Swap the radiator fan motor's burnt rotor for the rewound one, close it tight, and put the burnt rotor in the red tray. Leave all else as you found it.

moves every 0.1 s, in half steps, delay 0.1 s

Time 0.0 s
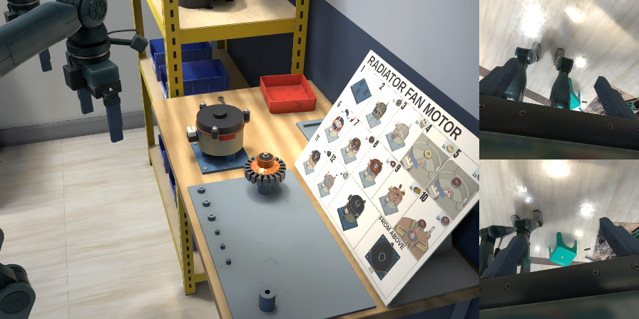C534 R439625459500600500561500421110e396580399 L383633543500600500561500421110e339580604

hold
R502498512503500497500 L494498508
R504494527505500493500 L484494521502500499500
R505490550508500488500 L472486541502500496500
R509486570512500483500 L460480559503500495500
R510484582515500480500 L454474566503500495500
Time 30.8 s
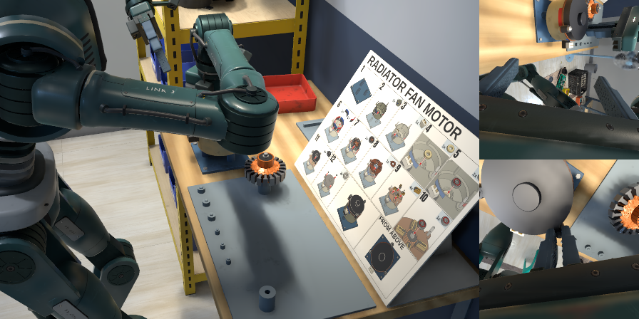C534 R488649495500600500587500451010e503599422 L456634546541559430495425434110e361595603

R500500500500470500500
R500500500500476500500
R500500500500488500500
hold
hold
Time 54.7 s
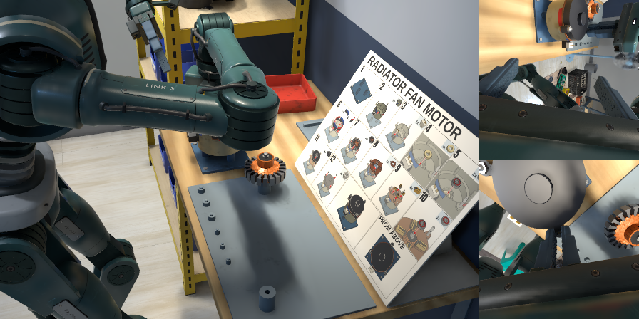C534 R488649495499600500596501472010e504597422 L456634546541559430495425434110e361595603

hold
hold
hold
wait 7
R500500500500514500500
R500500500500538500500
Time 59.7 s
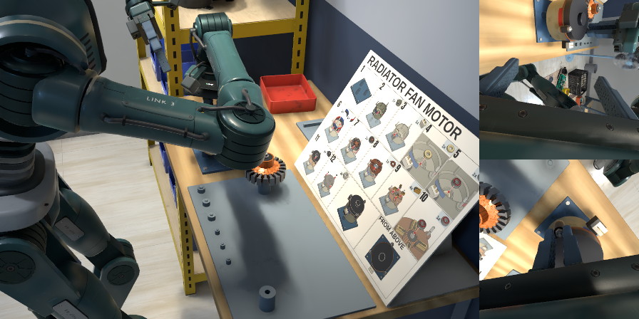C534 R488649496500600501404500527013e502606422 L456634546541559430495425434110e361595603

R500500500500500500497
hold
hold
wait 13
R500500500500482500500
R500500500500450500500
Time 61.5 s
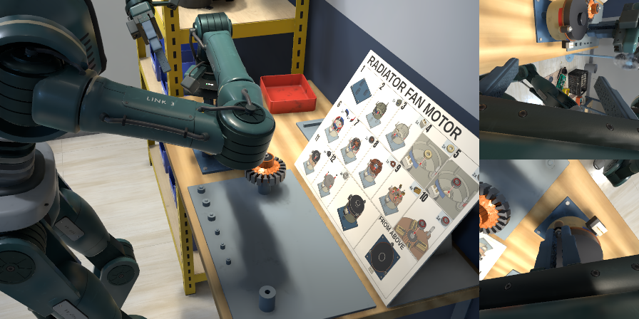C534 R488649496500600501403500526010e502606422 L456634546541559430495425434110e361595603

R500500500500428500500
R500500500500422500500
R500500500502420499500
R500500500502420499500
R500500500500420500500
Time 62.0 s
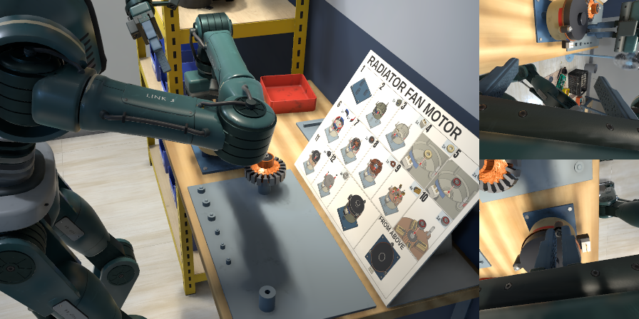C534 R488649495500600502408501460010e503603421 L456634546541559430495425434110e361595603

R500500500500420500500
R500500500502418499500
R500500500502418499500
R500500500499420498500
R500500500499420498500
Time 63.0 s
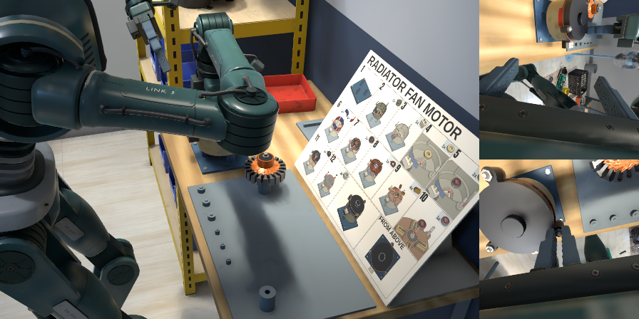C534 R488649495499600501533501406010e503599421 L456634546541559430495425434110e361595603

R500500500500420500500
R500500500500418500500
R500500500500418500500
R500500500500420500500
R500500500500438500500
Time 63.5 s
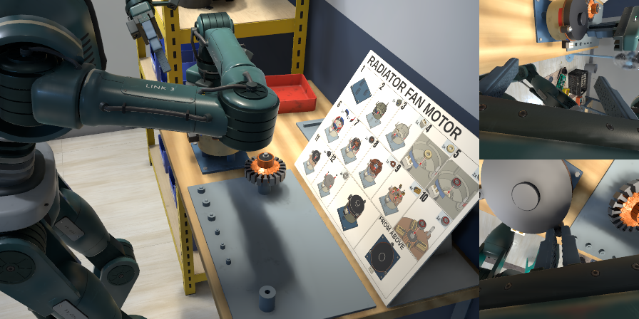C534 R488649495499600500588501453010e504597421 L456634546541559430495425434110e361595603

R500500500500468500500
hold
hold
R500500500500500500500
hold
R500498500
hold
R500500500
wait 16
R500500500500500500508
hold
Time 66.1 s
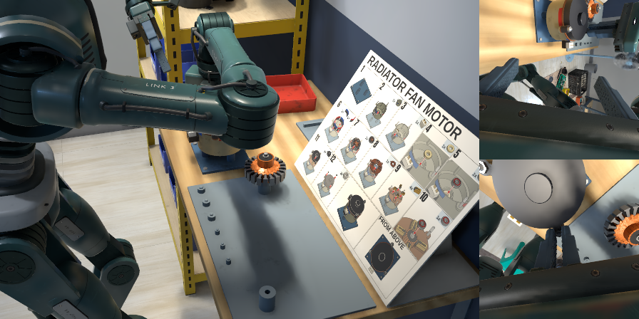C534 R488649495499600500596501473010e504597422 L456634546541559430495425434110e361595603

hold
hold
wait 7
R500500500500506500500
R500500500500528500500
R500500500500550500500
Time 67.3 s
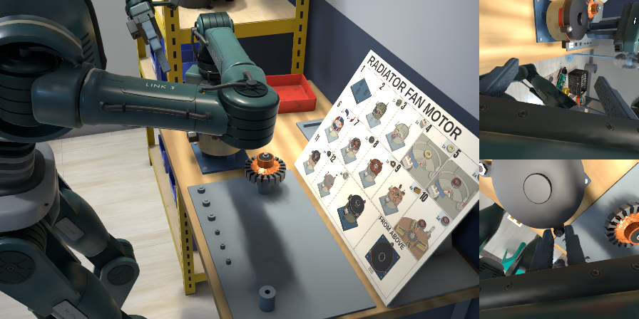C534 R488649495499600500595501469018e504597422 L456634546541559430495425434110e361595603

R500500500500560500500
R500500500500562500500
R500500500500562500500
R501500502500562500500
R501500502498562501500
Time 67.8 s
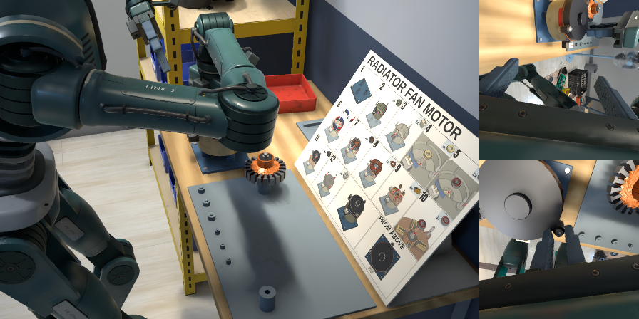C534 R488649495499600501564501423018e504598421 L456634546541559430495425434110e361595603

R500500500498562501500
R498500501500562500500
R498500501500562500500
R500500500500562500500
R500500500500562500500
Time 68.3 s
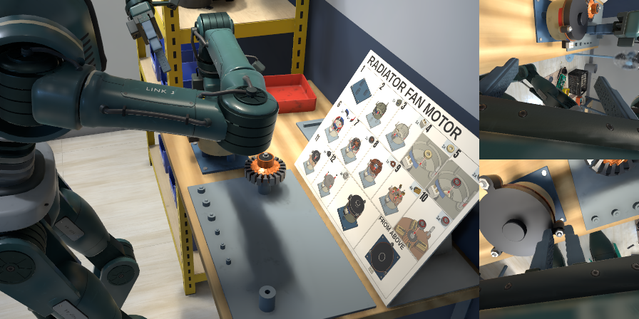C534 R488649495499600501511501401018e503599422 L456634546541559430495425434110e361595603

R500500500501562502500
R500500500501562502500
R500500500500562500500
R500500500500562500500
R500500500500562500500
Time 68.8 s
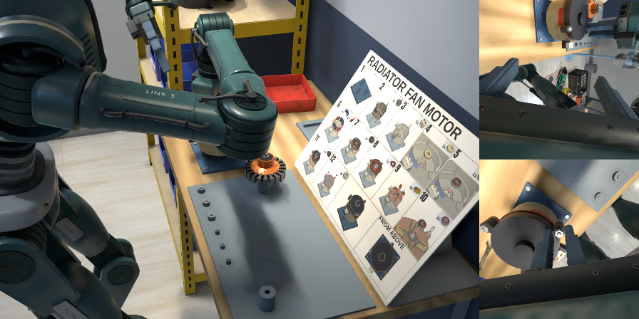C534 R488649495499600502454501411018e503601421 L456634546541559430495425434110e361595603

R500500500498562501500
R500500500498562501500
R500500500500562500500
R500500500500562500500
R500500500500562500500
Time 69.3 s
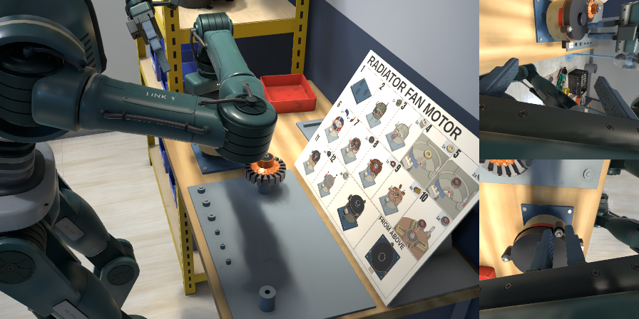C534 R488649495499600502413500450018e503602421 L456634546541559430495425434110e361595603

R501500502500562500500
R500500500500562500500
R500500500500562500500
R500500500500562500500
R500500500498556501500
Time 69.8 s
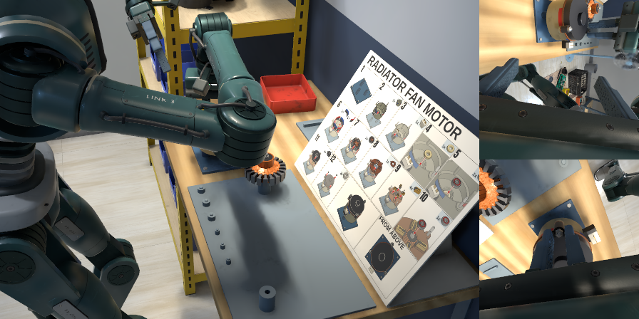C534 R488649495500600502400500507018e502604421 L456634546541559430495425434110e361595603

R500500500498534501500
R500500500500512500500
hold
hold
hold
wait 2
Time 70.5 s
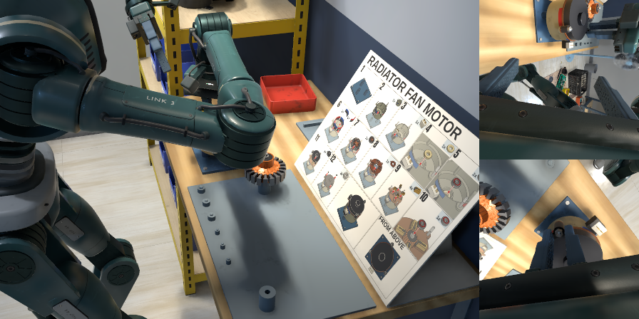C534 R488649496500600502404500527018e502605422 L456634546541559430495425434110e361595603

R499500498500500500495
hold
R500500500500500500495
R500500500500500500496
hold
R500500500500500500497
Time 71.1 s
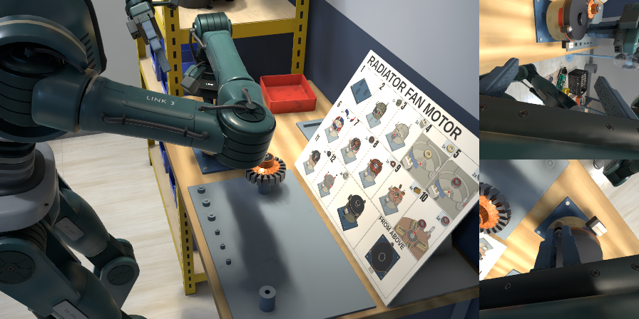C534 R488649495500600502404500527010e502605421 L456634546541559430495425434110e361595603

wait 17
R500500500500492500500
R500500500500464500500
R500500500500434500500
R500500500500422500500
R500500500500420500500
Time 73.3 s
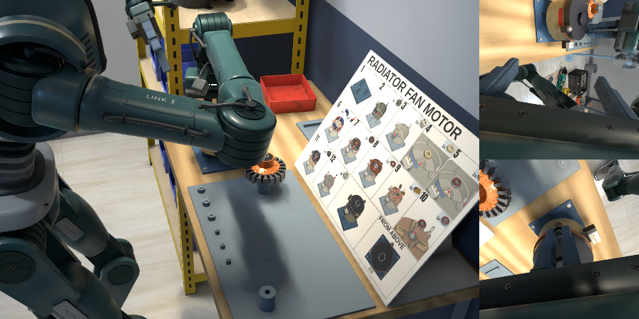C534 R488649495500600502400500495010e502604421 L456634546541559430495425434110e361595603

R500500500502420499500
R500500500502420499500
R500500500500420500500
R500500500500420500500
R500500500500418500500
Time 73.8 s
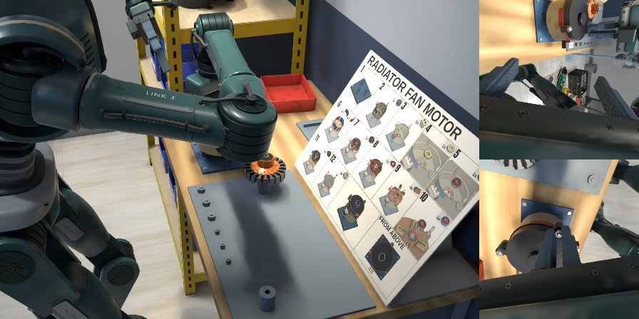C534 R488649495499600502430501428010e503602421 L456634546541559430495425434110e361595603

R500500500500420500500
R500500500502420499500
R500500500502420499500
R500500500500418500500
R500500500500420500500
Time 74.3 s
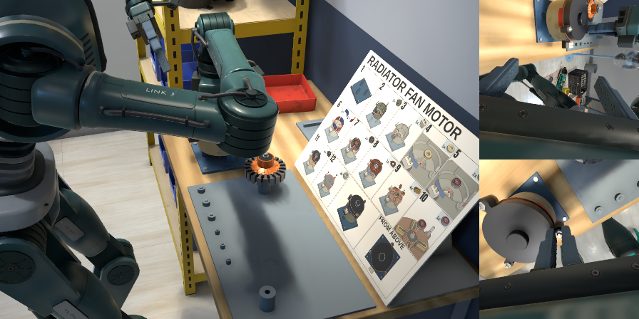C534 R488649495498600501498501400010e503600421 L456634546541559430495425434110e361595603

R500500500502420499500
R500500500502420499500
R500500500499420498500
R500500500499420498500
R500500500500420500500
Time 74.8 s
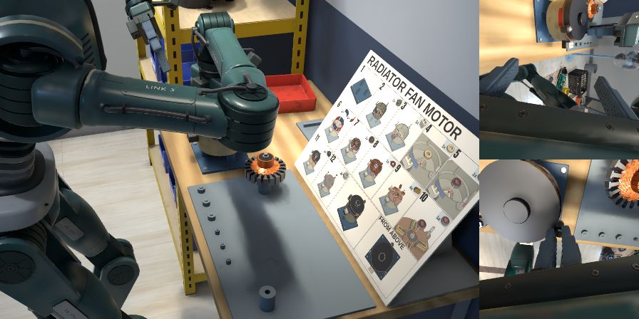C534 R488649495499600500567501425010e504598421 L456634546541559430495425434110e361595603

R500500500500420500500
R500500500500428500500
R500500500500456500500
hold
hold
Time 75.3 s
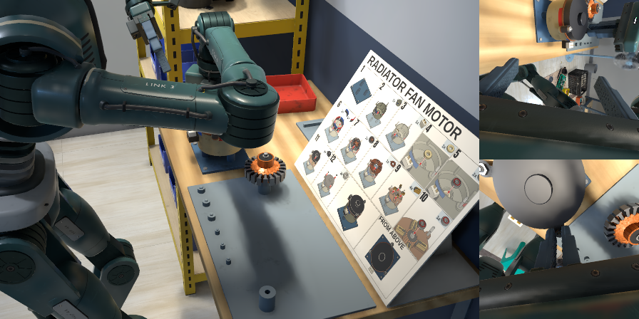C534 R488648495499600499596501473010e504596422 L456634546541559430495425434110e361595603

R500500500500500500500
hold
R500498500
hold
hold
R500500500
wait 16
R500500500500500500508
hold
hold
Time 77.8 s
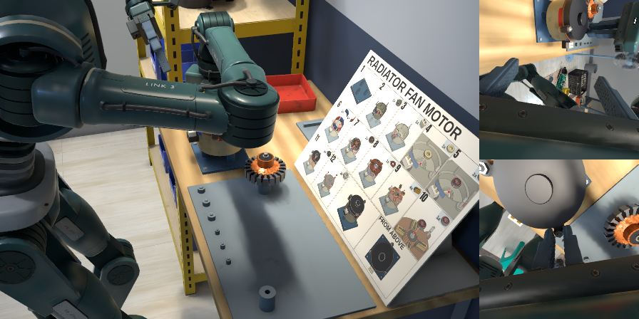C534 R488648495499600499596501473018e504596422 L456634546541559430495425434110e361595603

hold
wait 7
R500500500500514500500
R500500500500538500500
R500500500500556500500
R500500500500562500500
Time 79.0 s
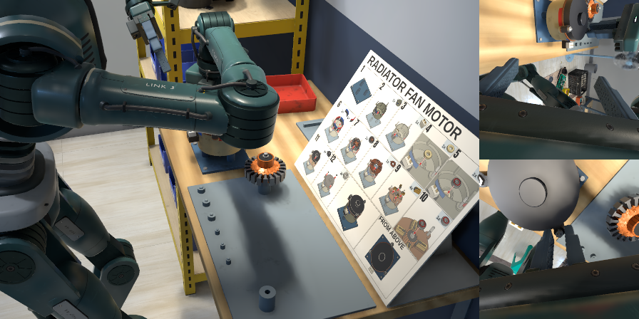C534 R488648495499600500590501456018e504597422 L456634546541559430495425434110e361595603

R500500500500562500500
R499500498500562500500
R499500498500562500500
R500500500498562501500
R501500502498562501500
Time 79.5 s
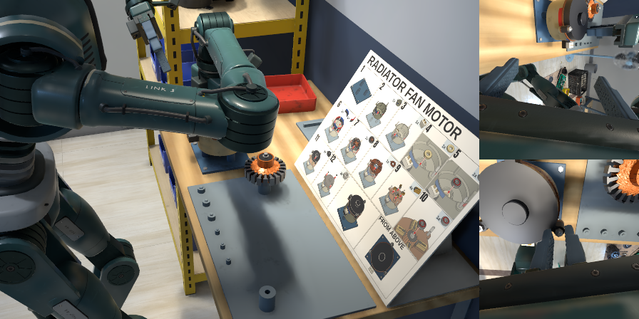C534 R488648495499600500550501414018e504598421 L456634546541559430495425434110e361595603

R501500502500562500500
R500500500500562500500
R500500500500560500500
R500500500500562500500
R500500500500562500500
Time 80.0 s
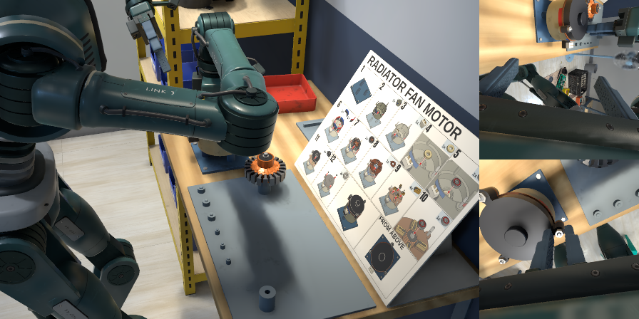C534 R488648495498600501495501400018e503599421 L456634546541559430495425434110e361595603

R500500500501562502500
R500500500501564502500
R500500500500562500500
R500500500500562500500
R500500500500562500500
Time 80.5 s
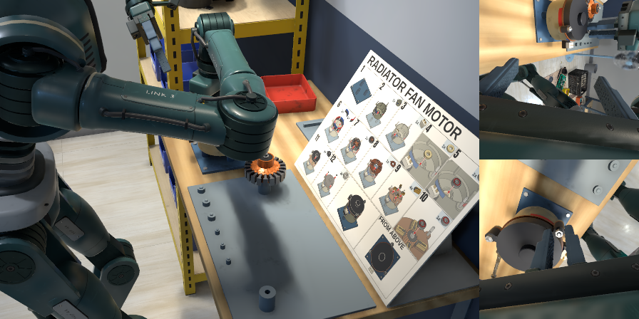C534 R488648495499600502441501419018e503601421 L456634546541559430495425434110e361595603

R500500500498564501500
R500500500498562501500
R500500500500562500500
R500500500500562500500
R500500500500562500500
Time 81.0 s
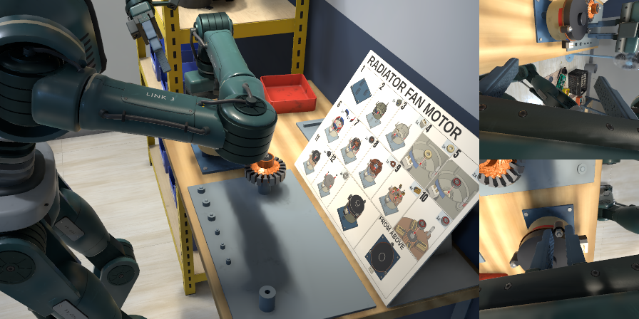C534 R488648495499600502406500465018e503602421 L456634546541559430495425434110e361595603

R500500500500562500500
R500500500500562500500
R500500500500562500500
R500500500500548500500
R500500500500524500500
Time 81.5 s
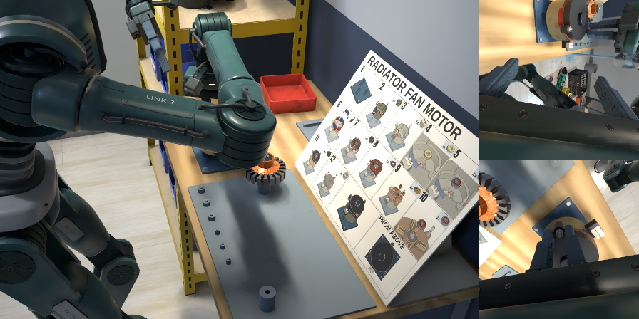C534 R488648495501600502402500522018e502604421 L456634546541559430495425434110e361595603

hold
hold
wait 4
R500500503500500500495
hold
R500500500500500500495
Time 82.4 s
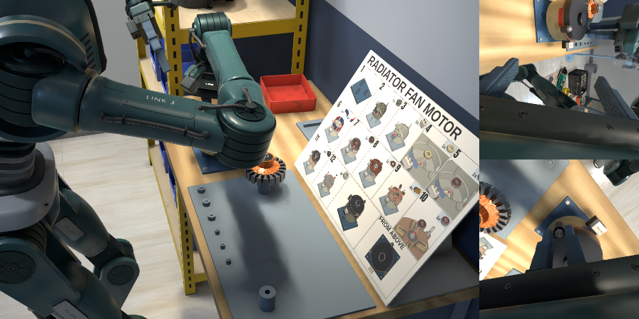C534 R488648496501600502404500527015e502604421 L456634546541559430495425434110e361595603

R502500499500500500496
hold
R500500500500500500497
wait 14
R500500500500482500500
R499500498500450500500
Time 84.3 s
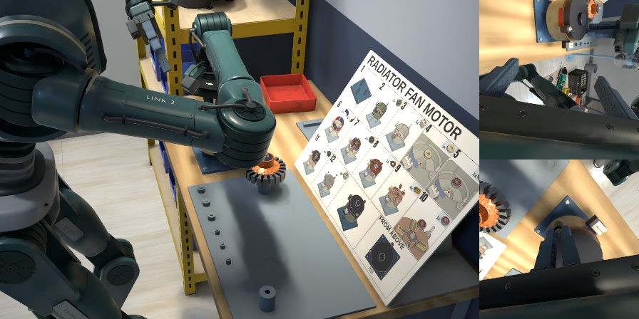C534 R488648496501600502404500527010e502604421 L456634546541559430495425434110e361595603

R499500498500428500500
R499500498500420500500
R500500500500420500500
R500500500499420498500
R500500500499420498500
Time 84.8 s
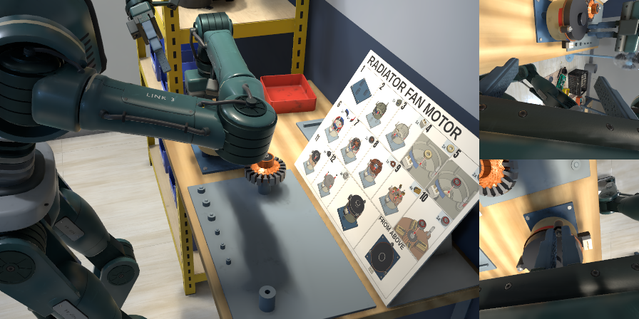C534 R488648496499600502406500467010e503602421 L456634546541559430495425434110e361595603

R500500500500420500500
R500500500500420500500
R500500500502420499500
R500500500502420499500
R500500500500420500500
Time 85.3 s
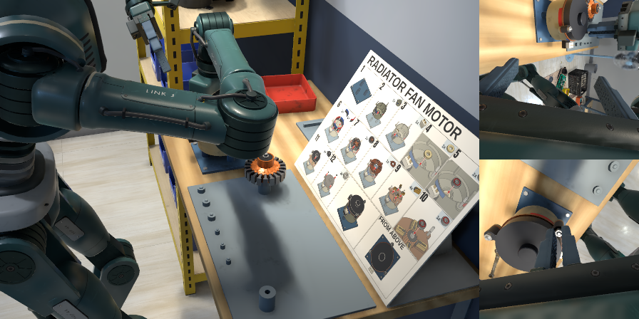C534 R488648495499600502453501411010e503600421 L456634546541559430495425434110e361595603

R500500500500418500500
R500500500500420500500
R500500500502420499500
R500500500502420499500
R502500499500420500500
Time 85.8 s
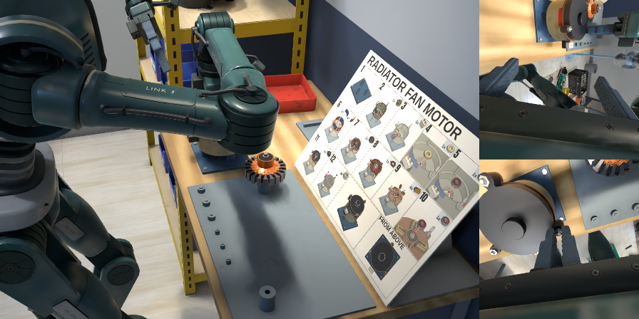C534 R488648495498600501526501404010e503598421 L456634546541559430495425434110e361595603

R502500499500418500500
R500500500500420500500
R500500500502420499500
R500500500502420499500
R500500500500438500500
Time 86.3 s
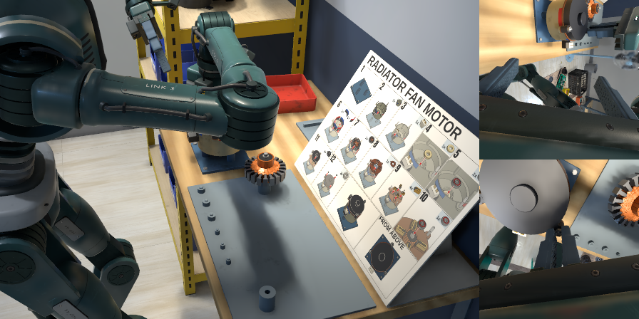C534 R488648495498600500585501447010e504597422 L456634546541559430495425434110e361595603

R500500500500470500500
hold
R500500500500500500500
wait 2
R500498500
hold
R500496500
R500500500
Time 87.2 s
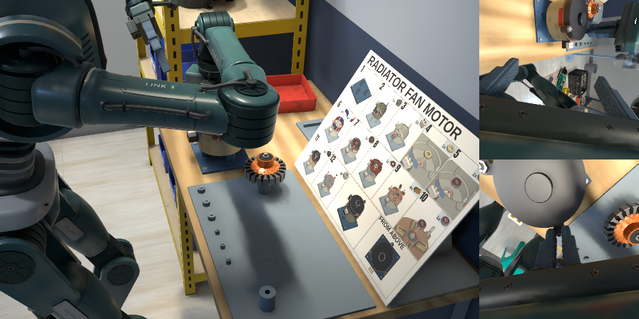C534 R488648495499600500596501473010e504596422 L456634546541559430495425434110e361595603

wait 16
R500500500500500500508
hold
hold
hold
hold
hold
hold
hold
hold
hold
hold
R498500501500500500495
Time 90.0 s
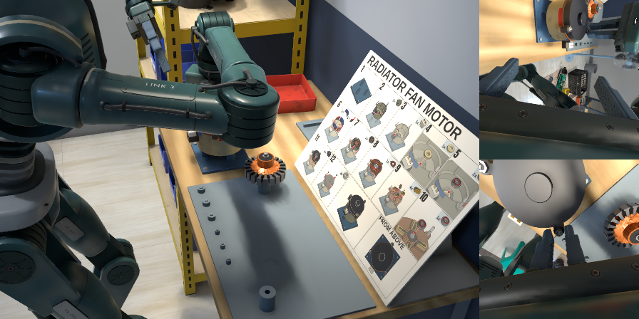C534 R488648495499600500596501473018e504596422 L456634546541559430495425434110e361595603

hold
R500500500500500500496
hold
R500500500500500500497
hold
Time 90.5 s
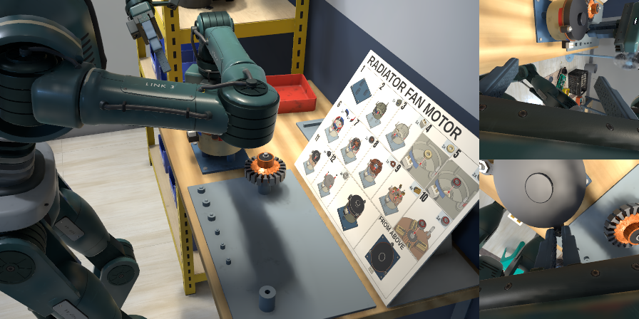C534 R488648495499600500596501473010e504596422 L456634546541559430495425434110e361595603

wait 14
R500500500500500500507
hold
hold
hold
hold
hold
hold
hold
hold
hold
hold
R500500500500512500500
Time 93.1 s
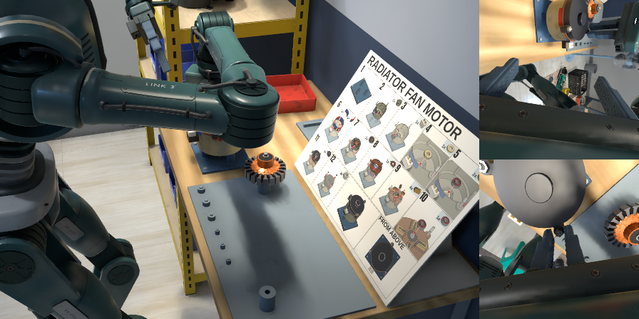C534 R488648495499600500596501473017e504596422 L456634546541559430495425434110e361595603

R500500500500536500500
R500500500500554500500
R500500500500562500500
R500500500497562500500
R500500500497562500500
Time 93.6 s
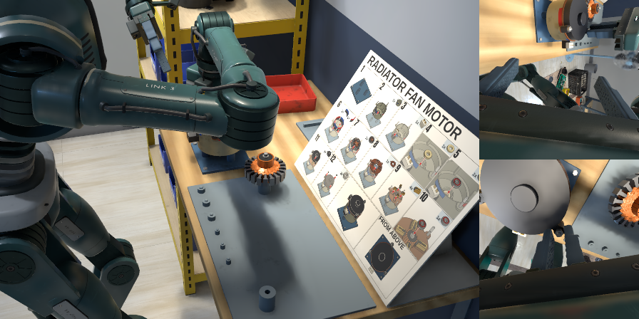C534 R488648495499600500577501437017e504597422 L456634546541559430495425434110e361595603

R500500500500562500500
R500500500500562500500
R500500500500562500500
R500500500499562498500
R500500500499562498500
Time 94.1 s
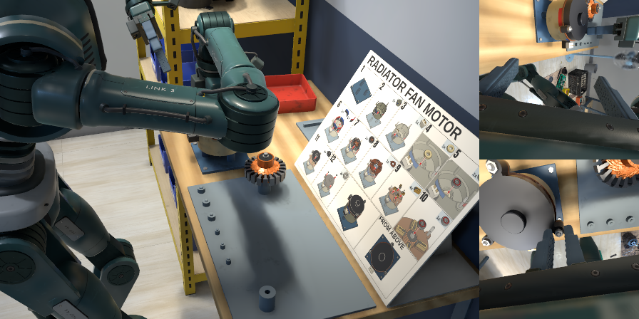C534 R488648495499600500530500405017e504598422 L456634546541559430495425434110e361595603

R500500500500562500500
R500500500500562500500
R500500500498562501500
R500500500498562501500
R500500500500564500500
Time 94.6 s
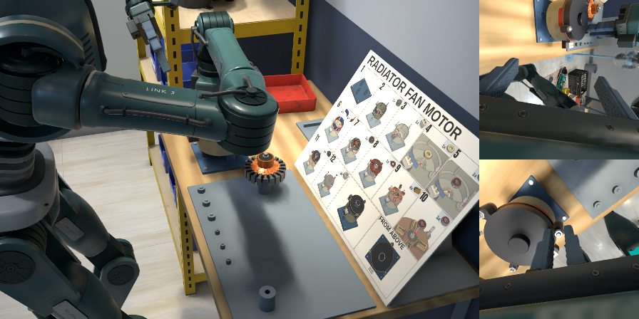C534 R488648495498600500473499404017e503599422 L456634546541559430495425434110e361595603

R500500500499562498500
R500500500499562498500
R498500501500562500500
R500500500500562500500
R500500500498562501500
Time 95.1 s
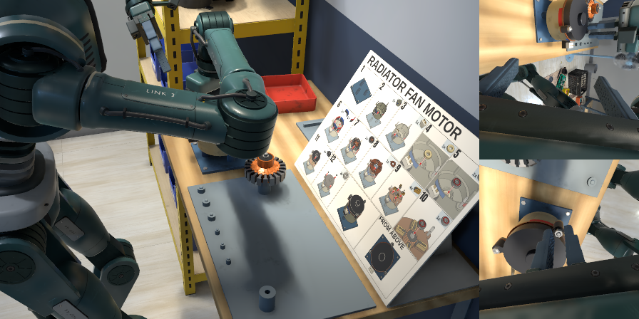C534 R488648495499600500424499435017e503601422 L456634546541559430495425434110e361595603

R500500500498562501500
R500500500499562498500
R502500499499562498500
R500500500500562500500
R500500500500562500500
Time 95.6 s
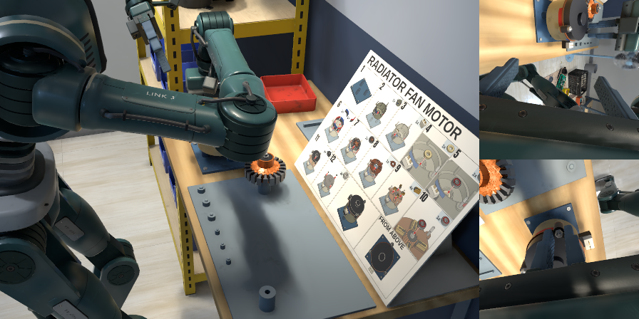C534 R488648495498600500401498487017e503602422 L456634546541559430495425434110e361595603

R500500500499562498500
R500500500499550498500
R500500500500526500500
R500500500
hold
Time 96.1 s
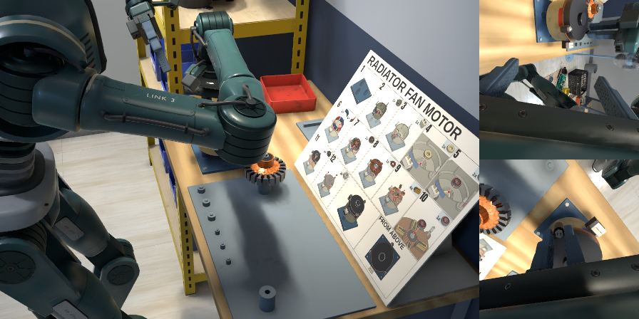C534 R488648495499600500404499528017e503604422 L456634546541559430495425434110e361595603

hold
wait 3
R500500500500500500495
hold
R500500500500500500497
R500500500500500500497
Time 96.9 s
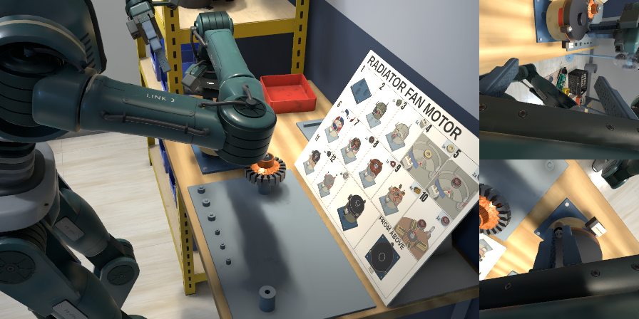C534 R488648495499600500404499527010e503604422 L456634546541559430495425434110e361595603

R500500500500500500497
hold
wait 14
R500500500500494500500
R500500500500482500500
R500500500500472500500
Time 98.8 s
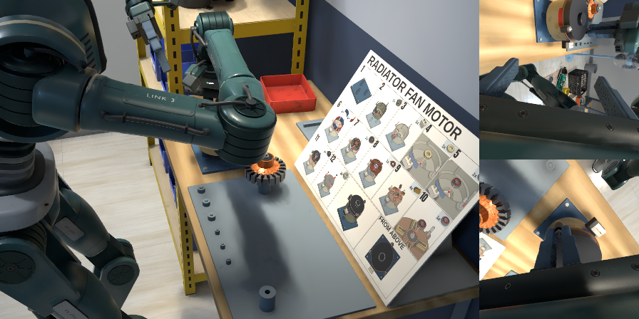C534 R488648495499600500403499524010e503604422 L456634546541559430495425434110e361595603

R500500500500468500500
R500500500500468500500
R500500500500470500500
R500500500501470502500
R500500500501470502500
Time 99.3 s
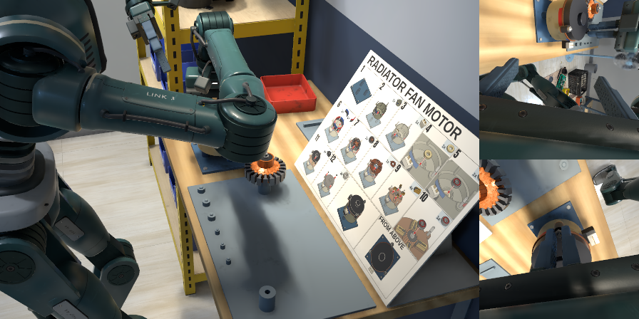C534 R488648495499600500400499495010e503603422 L456634546541559430495425434110e361595603

R500500500500470500500
R500500500500468500500
R500500500500468500500
R500500500500468500500
R500500500500470500500
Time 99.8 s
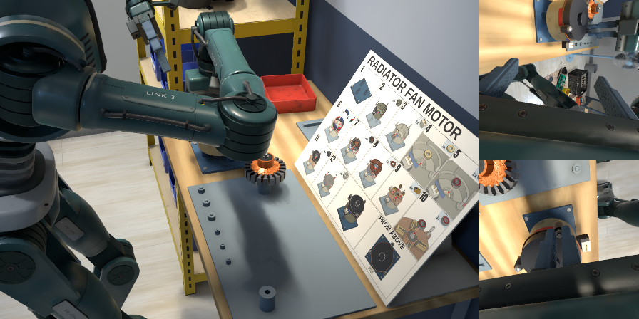C534 R488648495499600500406498467010e503602422 L456634546541559430495425434110e361595603

R500500500500470500500
R500500500500470500500
R500500500501468502500
R500500500501470502500
R498500501500470500500
